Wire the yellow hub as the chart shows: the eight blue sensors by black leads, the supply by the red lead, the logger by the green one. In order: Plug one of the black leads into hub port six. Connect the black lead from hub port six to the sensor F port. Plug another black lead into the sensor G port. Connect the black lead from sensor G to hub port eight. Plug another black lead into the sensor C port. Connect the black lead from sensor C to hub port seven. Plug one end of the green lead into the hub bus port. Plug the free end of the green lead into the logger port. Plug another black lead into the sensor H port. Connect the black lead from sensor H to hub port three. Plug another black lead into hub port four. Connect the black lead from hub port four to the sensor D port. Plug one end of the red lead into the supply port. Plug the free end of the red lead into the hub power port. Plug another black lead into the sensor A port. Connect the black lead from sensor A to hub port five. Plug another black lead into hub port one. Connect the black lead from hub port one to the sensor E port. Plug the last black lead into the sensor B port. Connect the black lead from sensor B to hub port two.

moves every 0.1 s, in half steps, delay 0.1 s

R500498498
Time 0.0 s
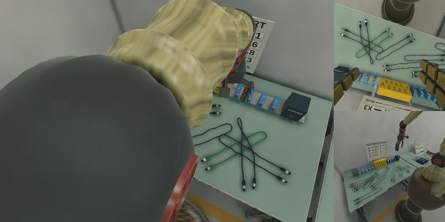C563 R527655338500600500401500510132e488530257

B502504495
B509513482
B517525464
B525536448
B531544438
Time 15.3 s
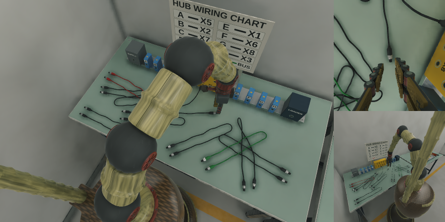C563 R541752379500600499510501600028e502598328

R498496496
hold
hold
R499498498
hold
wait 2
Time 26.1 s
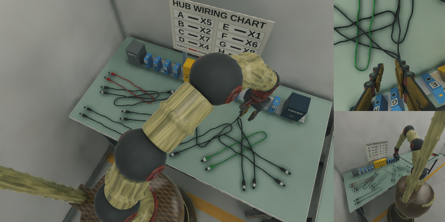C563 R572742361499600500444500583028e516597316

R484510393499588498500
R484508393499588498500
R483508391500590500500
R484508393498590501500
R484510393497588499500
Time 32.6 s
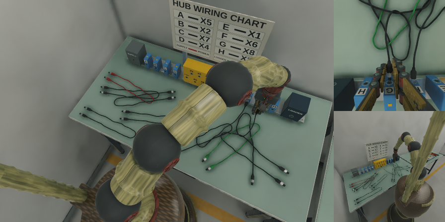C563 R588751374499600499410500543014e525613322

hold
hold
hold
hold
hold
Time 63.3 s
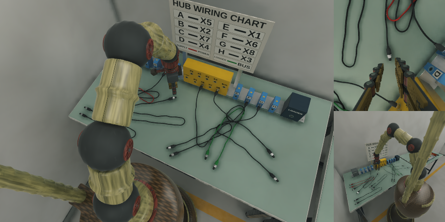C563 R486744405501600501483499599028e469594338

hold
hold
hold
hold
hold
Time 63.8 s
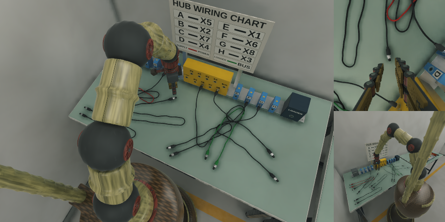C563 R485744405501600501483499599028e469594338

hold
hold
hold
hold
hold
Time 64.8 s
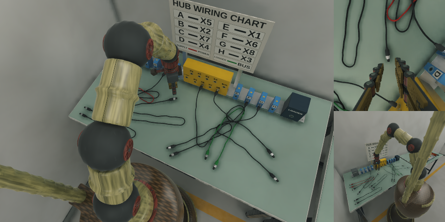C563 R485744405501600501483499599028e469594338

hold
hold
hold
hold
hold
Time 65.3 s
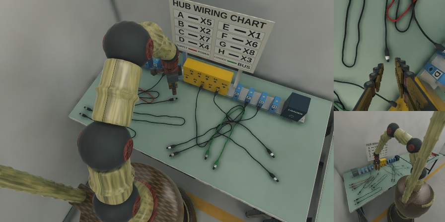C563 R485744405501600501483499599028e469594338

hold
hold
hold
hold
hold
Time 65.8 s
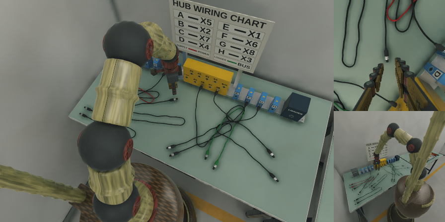C563 R485744405501600501483499599028e469594338

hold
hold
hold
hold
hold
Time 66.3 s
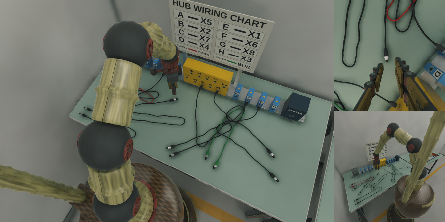C563 R485744405501600501483499599028e469594338

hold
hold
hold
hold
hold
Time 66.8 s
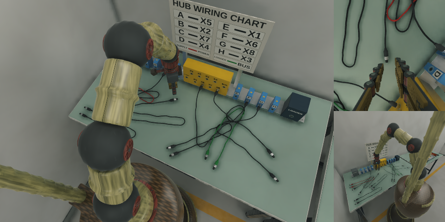C563 R485744405501600501483499599028e469594338

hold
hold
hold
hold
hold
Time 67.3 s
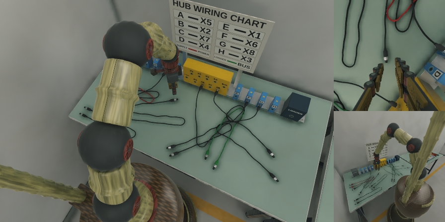C563 R485744405501600501483499599028e469594338

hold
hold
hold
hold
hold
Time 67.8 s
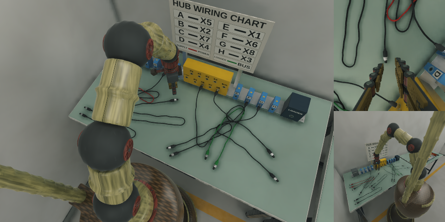C563 R485744405501600501483499599028e469594338

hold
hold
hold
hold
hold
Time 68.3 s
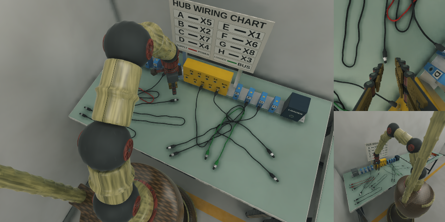C563 R485744405501600501483499599028e469594338

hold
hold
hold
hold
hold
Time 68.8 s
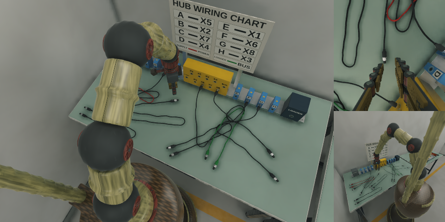C563 R485744405501600501483499599028e469594338

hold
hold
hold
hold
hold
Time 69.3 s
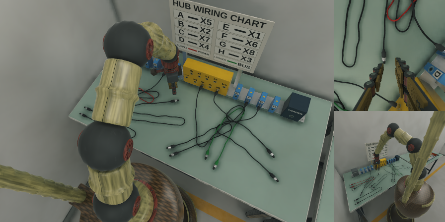C563 R485744405501600501483499599028e469594338

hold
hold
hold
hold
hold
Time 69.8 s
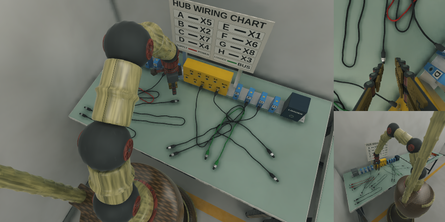C563 R485744405501600501483499599028e469594338

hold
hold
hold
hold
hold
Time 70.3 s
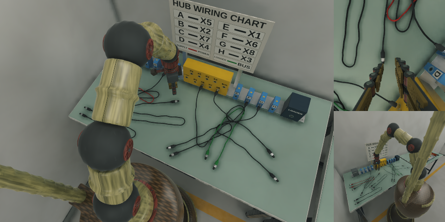C563 R485744405501600501483499599028e469594338

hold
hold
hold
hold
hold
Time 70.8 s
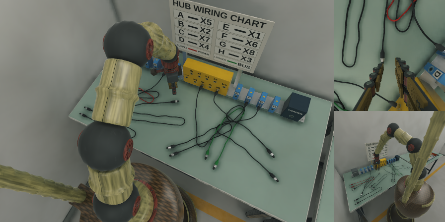C563 R485744405501600501483499599028e469594338

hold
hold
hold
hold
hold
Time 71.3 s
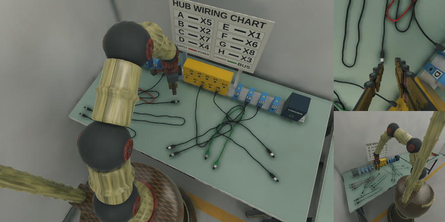C563 R485744405501600501483499599028e469594338

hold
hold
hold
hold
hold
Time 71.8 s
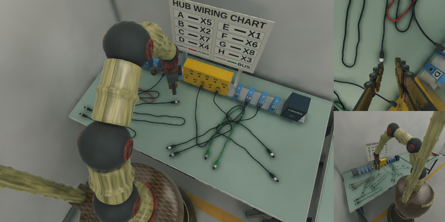C563 R485744405501600501483499599028e469594338

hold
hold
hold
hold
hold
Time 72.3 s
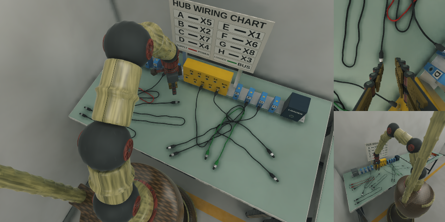C563 R485744405501600501483499599028e469594338

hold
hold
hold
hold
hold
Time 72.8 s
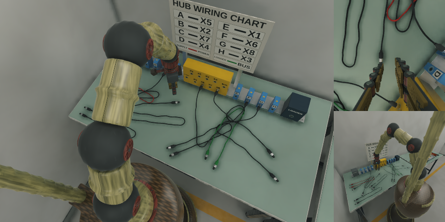C563 R485744405501600501483499599028e469594338

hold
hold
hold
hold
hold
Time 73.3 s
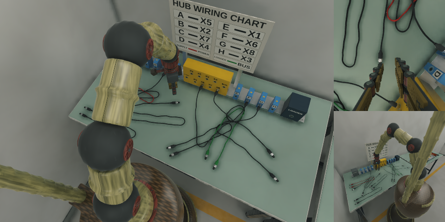C563 R485744405501600501483499599028e469594338

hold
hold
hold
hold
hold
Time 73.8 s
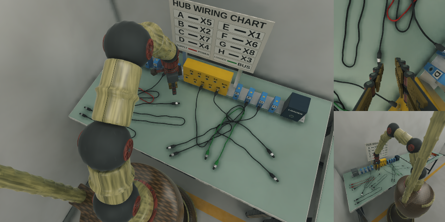C563 R485744405501600501483499599028e469594338

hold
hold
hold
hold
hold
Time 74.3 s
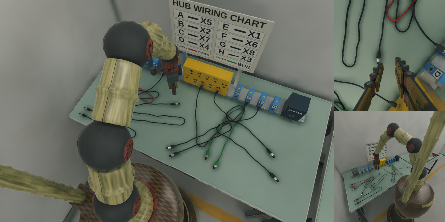C563 R485744405501600501483499599028e469594338

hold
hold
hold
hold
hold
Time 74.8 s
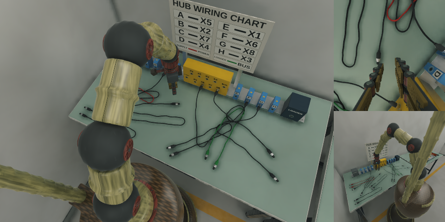C563 R485744405501600501483499599028e469594338

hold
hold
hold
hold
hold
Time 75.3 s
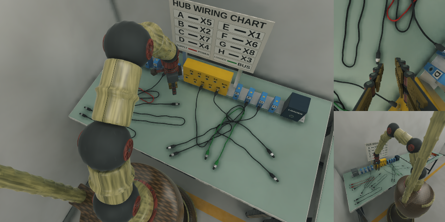C563 R485744405501600501483499599028e469594338

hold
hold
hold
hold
R501508488501504502500
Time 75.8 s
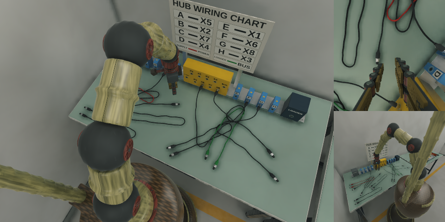C563 R485744405501600501483499599028e469594338

R499522478501512502500
R495540464498520501500
R493550458498524501500
R494558463500520500500
R495560469500512500500
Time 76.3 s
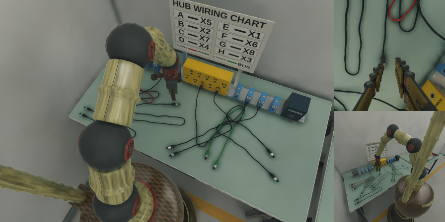C563 R484752399500600500495500600028e470597339

R497550481
R499538489
R501518497
hold
hold
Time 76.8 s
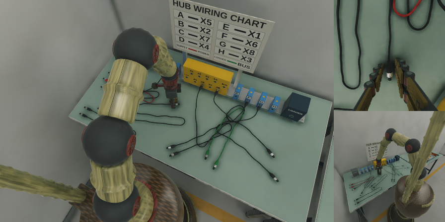C563 R484764395500600499501501600028e471604343

hold
R502496499501502502480
hold
R503496496500500500500
hold
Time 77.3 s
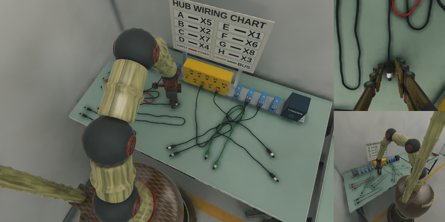C563 R484764395499600500501500600028e471604343

hold
hold
hold
hold
R501492497
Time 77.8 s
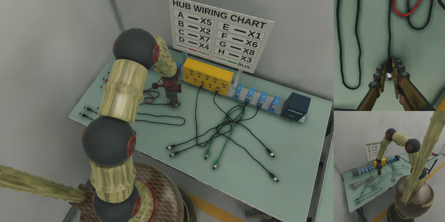C563 R484764395499600500501500600014e471603343

R501474497
R504448498502494499500
R513412500502468499500
R531390499500440500500
R573406502498422501500
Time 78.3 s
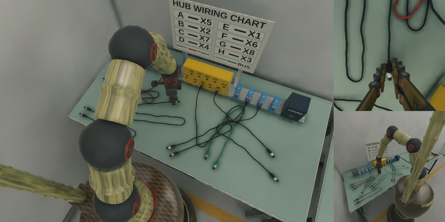C563 R484757395500600500497500600014e470597338

R612442506498414501500
R637476511498410501500
R642496515500412500500
R631520516501424497500
R612538522503438496500
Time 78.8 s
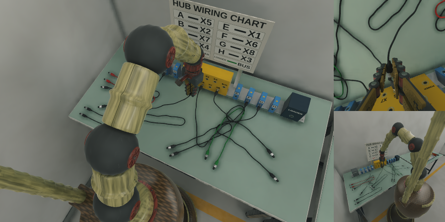C563 R512742398498600500426499568014e484593333

R569550520501464497500
R532548517
R507530510
hold
hold
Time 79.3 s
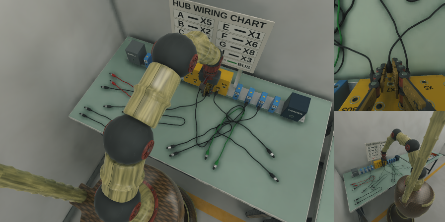C563 R529752403499600500410499544014e494605339

hold
hold
hold
R500498500
R500498500
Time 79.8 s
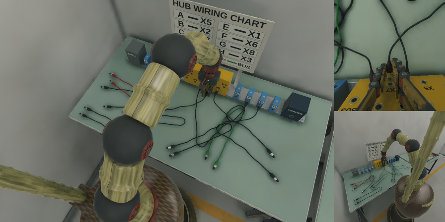C563 R528752403500600500410500544014e494605339

hold
hold
hold
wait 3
R503496501500498500500
R505496504
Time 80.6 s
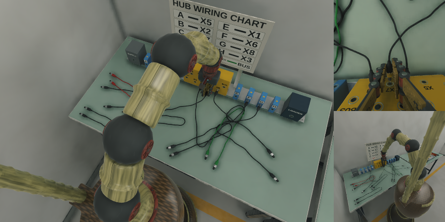C563 R528753403500600500410500544014e494606339

R506494506502496499500
R506496506
R506496508
R505496509
R505496509
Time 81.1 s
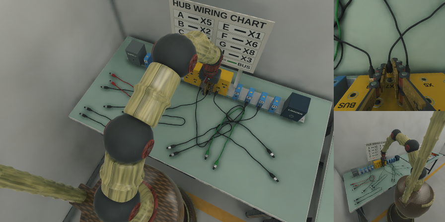C563 R530752405500600501409500542014e494607340

R506496511
R507494512
R508494514
R508492516502500499500
R510492519
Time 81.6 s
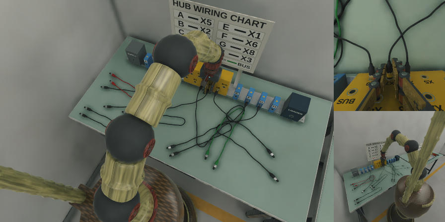C563 R530752407499600499409500542014e495608341

R512492523
R511492521
R501496497500500500500
R499494498
hold
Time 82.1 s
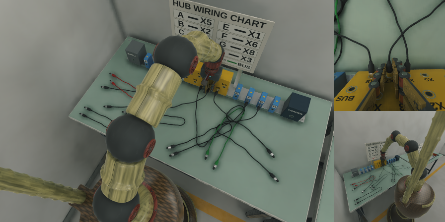C563 R531752408499600499409500542014e495609342

hold
hold
hold
R500492496502500499500
R499492494
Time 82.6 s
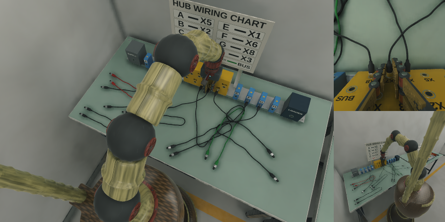C563 R531752408499600499409500542014e495609341

R498492492
hold
hold
hold
hold
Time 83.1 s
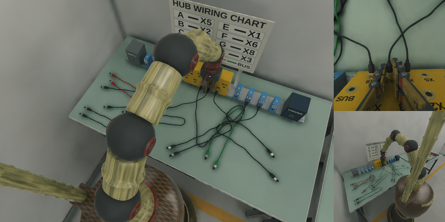C563 R531752408500600500409500542014e494608341

hold
hold
hold
R500496496
hold
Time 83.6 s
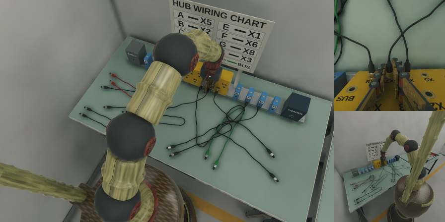C563 R531752408500600500409500542014e494608341

hold
hold
R501498497
hold
hold
